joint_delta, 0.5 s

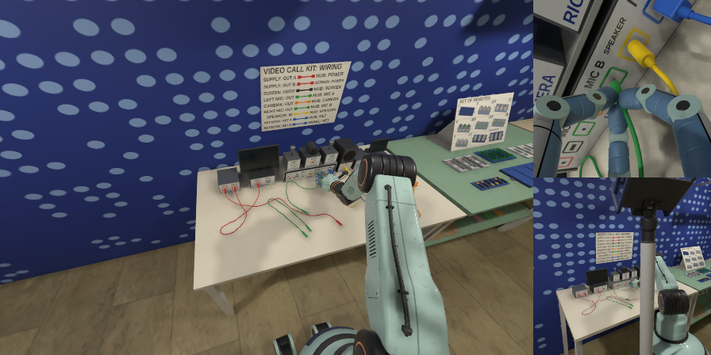R joints 29 60 85 -41 -45 -157, 683 -276 40, 91 0 -41, -41 0 -91, 5, tips 0 -14 146, 9 1 142, -9 0 143. Torso joints 277. Base. Head -14 44. Camera 52 190 731, 70 -17 -69, -24 -97 0

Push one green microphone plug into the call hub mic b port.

R489521446490529525497t500500500i485499492m515498491 B500500500
